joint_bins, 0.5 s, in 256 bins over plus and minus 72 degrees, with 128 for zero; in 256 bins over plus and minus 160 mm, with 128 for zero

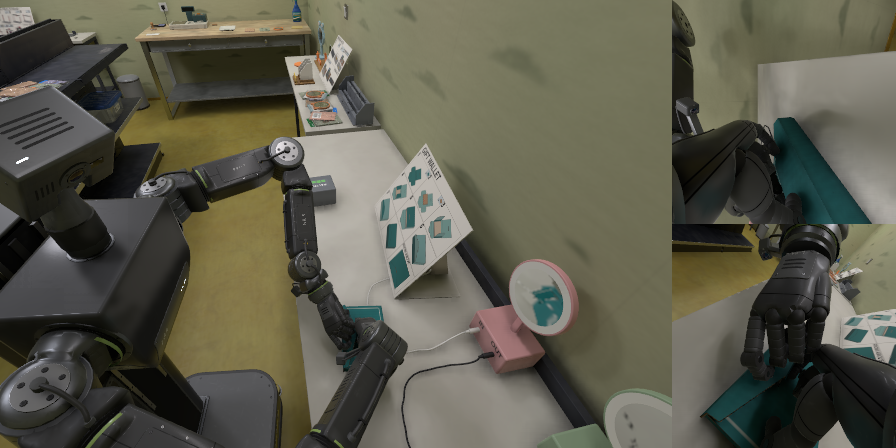R joints 75 28 -88 83 102 -57 -47, 513 -14 25, 0 -3 -100, -6 100 -3, 31, tips 13 9 91, 13 69 91, 5 36 63, -8 34 55, -18 33 50. L joints 96 34 -125 119 8 -31 34, 488 15 38, 68 -3 -74, 4 100 -1, 32, tips 12 -9 91, 13 -70 91, 5 -36 63, -8 -33 56, -18 -33 50. Torso joints 696. Base. Camera 429 -382 759, 5 74 -67, 100 -6 0

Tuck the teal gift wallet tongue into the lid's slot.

128 128 128 128 128 128 128 104 128 128 128 128 129 128 128 128 128 128 128 128 128 128 128 128 128 128 128 128 128 128 99 128 128 129 128 129 128 128 128 128 128 128 128 128 128 128 128 128 128 128
